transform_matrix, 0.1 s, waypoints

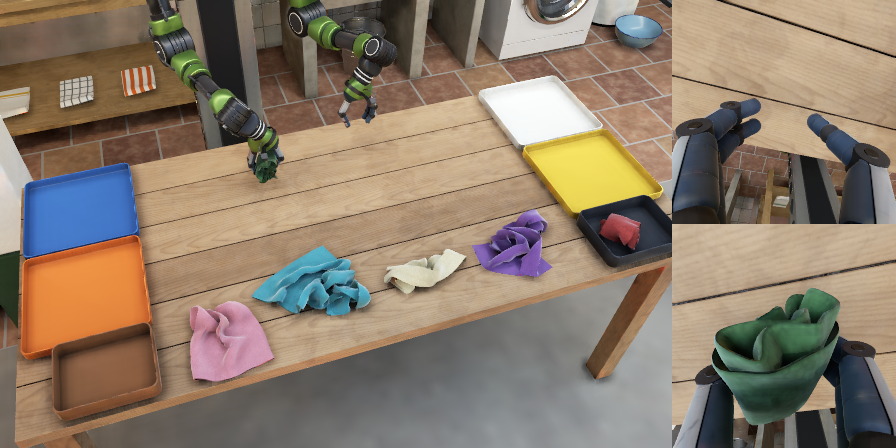R 542 -12 77, 0 0 -100, -13 -99 0, 17, tips 0 -16 145, 12 18 146, -12 18 146. L 503 301 152, 1 0 -100, 12 -99 0, 47, tips 0 33 146, 12 -32 147, -12 -31 147. Base. Camera 1946 -293 1393, -63 23 -74, 34 94 0
right matrix: 0.992 -0.130 0.002 0.542 -0.130 -0.992 0.000 -0.012 0.002 -0.001 -1.000 0.077; gripper: 0.017; thumb: 0.000 -0.016 0.145; index: 0.012 0.018 0.146; middle: -0.012 0.018 0.146
left matrix: 0.993 0.120 0.006 0.503 0.120 -0.993 -0.001 0.301 0.005 0.002 -1.000 0.152; gripper: 0.047; thumb: 0.000 0.033 0.146; index: 0.012 -0.032 0.147; middle: -0.012 -0.031 0.147
base: 0.000 0.000 0.000

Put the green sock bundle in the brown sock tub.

right matrix: 0.992 -0.126 -0.003 0.542 -0.126 -0.992 -0.004 -0.012 -0.003 0.004 -1.000 0.076; gripper: 0.002; thumb: 0.000 -0.011 0.143; index: 0.012 0.014 0.145; middle: -0.012 0.013 0.145
left matrix: 0.993 0.120 0.005 0.503 0.120 -0.993 -0.001 0.301 0.005 0.002 -1.000 0.152; gripper: 0.048; thumb: 0.000 0.033 0.145
base: 0.011 -0.014 0.019
